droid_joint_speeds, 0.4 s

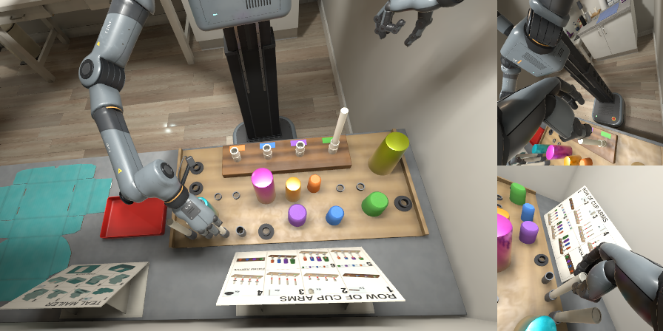R joints 43 49 -48 68 -96 45 152, 646 -170 210, 0 1 -100, 76 65 1, 12, tips 16 32 123, 25 60 125, 6 60 124, -13 40 64. L joints 71 116 -78 110 -45 103 49, 324 360 471, 2 0 -100, 77 64 1, 42, tips 17 -17 124, 26 -76 125, 6 -76 125, -13 -41 67. Torso joints 819. Base. Camera 848 23 948, -44 -9 -89, 9 99 -14

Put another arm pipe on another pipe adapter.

[0.09, 0.15, 0.04, 0.19, 0.00, 0.15, 0.16, 1.00, -0.003, -0.022, 0.017, 0.000, 0.009, 0.005, 0.000, 0.009, 0.007, 0.000, 0.000, -0.012, 0.00, 0.00, 0.00, 0.00, 0.00, 0.00, 0.00, 0.56, 0.000, 0.000, 0.000, 0.000, 0.000, 0.000, 0.000, 0.000, 0.000, 0.000, 0.000, 0.000, 0.000, 0.000, 0.000, 0.000]
